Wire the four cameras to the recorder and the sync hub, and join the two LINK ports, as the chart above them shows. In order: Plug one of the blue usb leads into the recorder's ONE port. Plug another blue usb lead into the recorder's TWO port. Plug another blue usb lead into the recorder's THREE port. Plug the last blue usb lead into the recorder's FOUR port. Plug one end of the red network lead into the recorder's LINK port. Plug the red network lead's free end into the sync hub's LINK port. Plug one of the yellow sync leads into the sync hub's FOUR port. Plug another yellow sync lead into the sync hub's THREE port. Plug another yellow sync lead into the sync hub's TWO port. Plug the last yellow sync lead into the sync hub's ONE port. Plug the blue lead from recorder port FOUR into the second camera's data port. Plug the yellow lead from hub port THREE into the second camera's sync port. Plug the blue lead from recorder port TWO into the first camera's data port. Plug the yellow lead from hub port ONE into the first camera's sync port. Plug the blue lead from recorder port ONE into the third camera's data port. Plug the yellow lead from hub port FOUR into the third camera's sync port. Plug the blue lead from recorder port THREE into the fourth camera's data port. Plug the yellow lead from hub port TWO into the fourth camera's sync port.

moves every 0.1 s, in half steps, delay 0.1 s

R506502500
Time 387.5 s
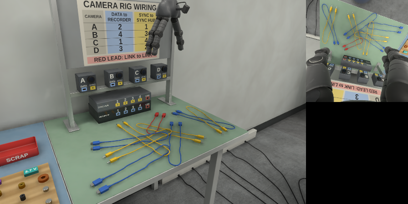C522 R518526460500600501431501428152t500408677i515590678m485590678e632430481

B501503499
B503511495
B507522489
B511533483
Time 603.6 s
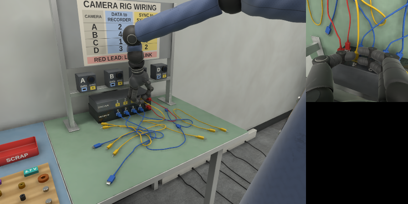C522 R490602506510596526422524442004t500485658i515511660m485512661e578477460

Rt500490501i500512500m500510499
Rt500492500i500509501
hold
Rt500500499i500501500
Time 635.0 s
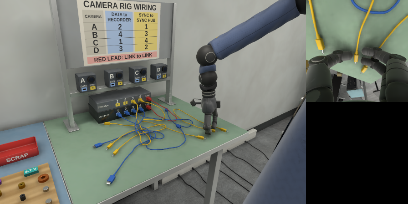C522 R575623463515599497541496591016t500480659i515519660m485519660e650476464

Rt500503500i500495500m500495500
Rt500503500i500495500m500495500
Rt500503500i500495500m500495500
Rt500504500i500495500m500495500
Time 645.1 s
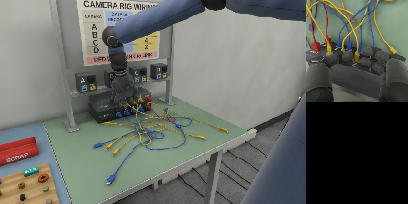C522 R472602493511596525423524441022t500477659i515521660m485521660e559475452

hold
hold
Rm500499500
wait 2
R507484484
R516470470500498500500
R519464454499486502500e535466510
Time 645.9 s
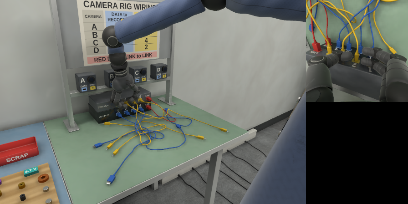C522 R473601491511596525423524441023t500477658i515522660m485521660e562472453

R519466440497470503500e549462514
R515472430496452505500e556466517
R508480425493440506500e559468516
R501490421491430505500
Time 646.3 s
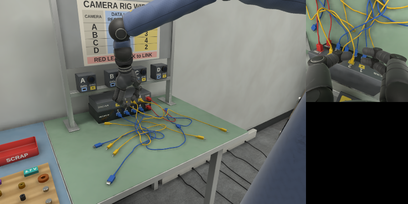C522 R476595478501597525441521422023t500477658i515522660m485521659e574463456

R494494422489424504500
R488500424488422503500
R484502429488420503500e525496507
R481506432488420501500e508496502
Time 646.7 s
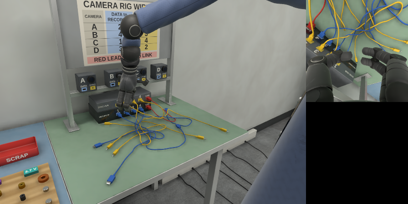C522 R474594462488598515492514401022t500477658i515522660m485521659e582460458

R477508430487420499500e490502498
R474512431487420499500e477504494
R474516433488420497500
R470518431489424495500
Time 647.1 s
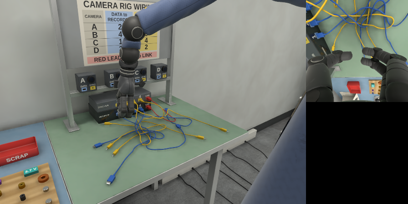C522 R470597447485599498550506413022t500477658i515522660m485521659e576459455

R468522430490428493500
R468528435494438495500
R469530442495450496500e425512468
R474534455497468497500e439518474
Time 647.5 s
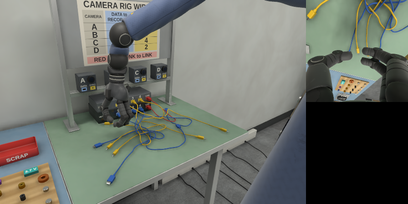C522 R463603433494599486586498448022t500477658i515522660m485521659e561460449

R482536468498484499500e458526485
R490524482500494500500
R498506495500498500500
hold
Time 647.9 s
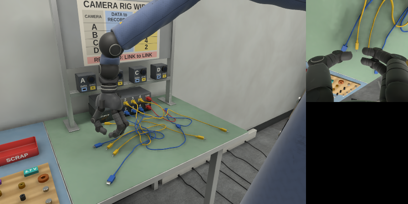C522 R460609428497599484591496459022t500477658i515522660m485521659e555462447

hold
hold
hold
R506518501
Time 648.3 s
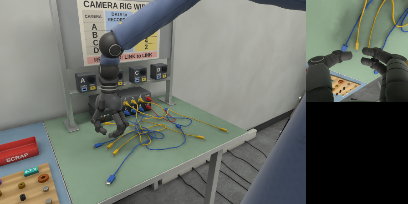C522 R460609428497599484591496459022t500477658i515522660m485521659e555462447

R513538506e510546518
R513548506e511562520
R509546504e506558516
R503536499
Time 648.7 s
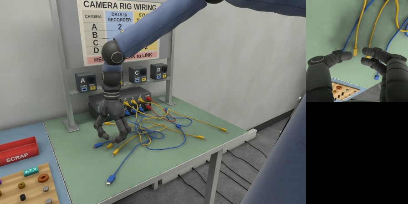C522 R462619429497599484591496459022t500477658i515522660m485521659e557472450

R501526498
R500512496
hold
hold
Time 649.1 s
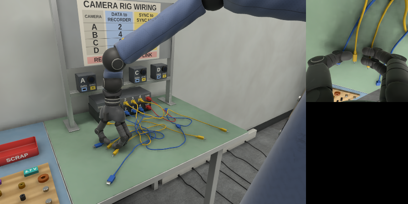C522 R463622429497599484591496459022t500477658i515522660m485521659e556475450

hold
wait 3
R500498500t500505500i500495500m500496500
hold
Ri500495500m500496500
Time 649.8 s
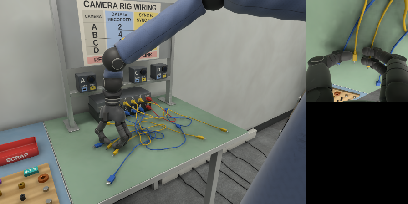C522 R463622429497599484591496459021t500478658i515521660m485521660e556475450

Rt500503500i500495500m500496500
Rt500503500i500495500m500496500
Rt500503500i500495500m500496500
Rt500503500i500495500m500496500
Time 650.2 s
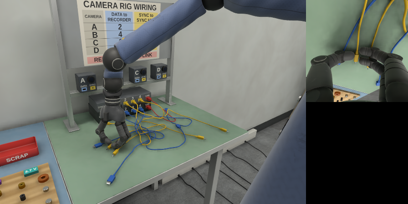C522 R463622429497599484591496459009t500483658i515514660m485515660e556475450

Rt500504500i500495500m500496500
Rt500499500i500495500m500501500
Rt500503498i500497498m500497499
Ri500497498
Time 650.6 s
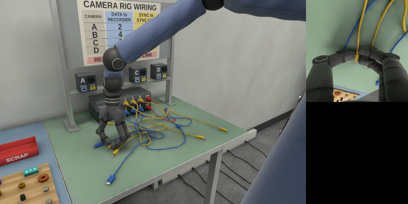C522 R463622429497599484591496459006t500484659i515510661m485514660e556475450

Rt500504498
hold
hold
hold
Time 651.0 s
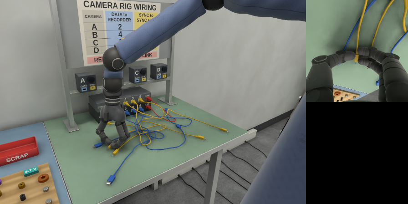C522 R463622429497599484591496459005t500484658i515510660m485513660e556475450

R499498497
R499494497
R498490499
R498482499
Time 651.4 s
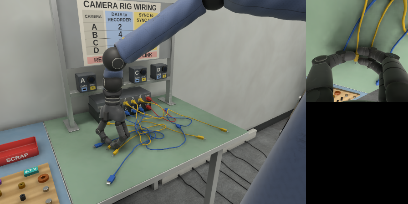C522 R463622429497599484591496459004t500485658i515510660m485513660e557475450

R498472499
R497466501t500504498i500497498m500496498
R497464503
R497476501500498500500t500505498i500496498
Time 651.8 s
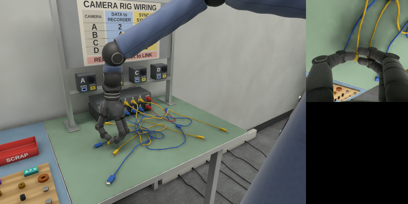C522 R462615430497599484591497459004t500485658i515510660m485512660e558471450

hold
R499498497t500506497i500495498m500495498
hold
R501494498500502500500t500507496i500494497m500494497
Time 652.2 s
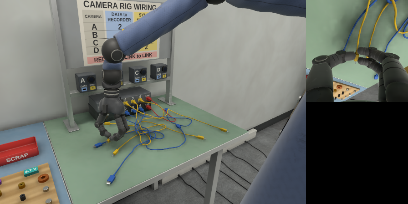C522 R462614430497599484592497460004t500485659i515510661m485513660e558470450

R503476503502514501500
R508456512503528503500t500509495i500493496m500493496
R513450524505544504500e554486522
R519456535506560505500e559494525
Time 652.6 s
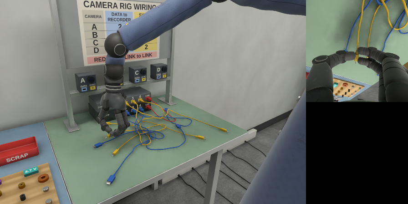C522 R463607433492599487582499443004t500485659i515510661m485513660e566467453

R518464541506574505500t500510494i500492495m500491495e561502526
R519472546508580506500e552508521
R517480545509582504500e535508514
R517482545510582502500t500511493i500491494m500490495e518510508
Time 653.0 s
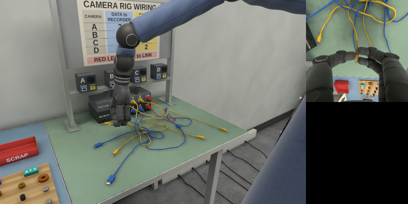C522 R467601444484599501536507407004t500485659i515510661m485513660e577467458

R514484546512582499500
R511488547512584497500t500512493i500490494
R508492550512584497500
R506496553511582494500t500513492i500489494m500489494e452512485
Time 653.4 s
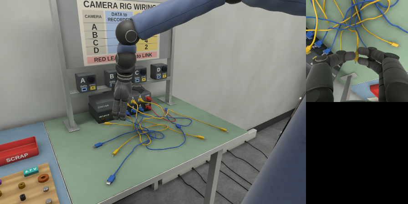C522 R470599455490598517475514404003t500485659i515510661m485512660e575469458

R505498555510580492500e441512480
R500500557510576492500t500514491i500488493m500488493e427506471
R495504555508564493500e425498466
R488506554508552493500t500515491m500487493e429510468
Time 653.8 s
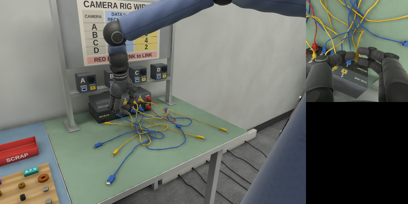C522 R471600468507597523430521432003t500485659i515510661m485512660e563470453

R484508550504530495500e448524479
R481512542501510498500t500516490i500487492m500486493e465524486
R490506526503502499500e479520493
Rt500517489i500486491m500485492e488514497
